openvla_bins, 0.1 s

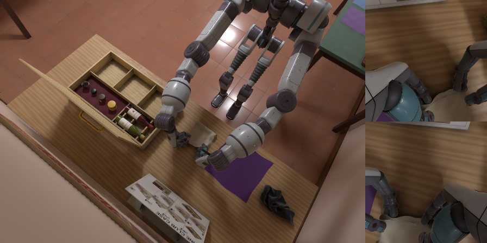R 27 101 1412, 71 -2 70, -44 76 47, 16, tips 21 40 153, 30 77 155, 6 77 154. L 113 158 1394, 3 -51 86, 44 -76 -47, 17, tips 22 -39 153, 30 -77 154, 6 -77 154. Base. Camera 2197, 8 -40 -91

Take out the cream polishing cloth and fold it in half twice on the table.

126 129 124 128 128 128 34 128 128 128 128 128 128 128 128 128 126 130 124 128 128 128 36 128 128 128 128 128 128 128 128 128 128 128 128
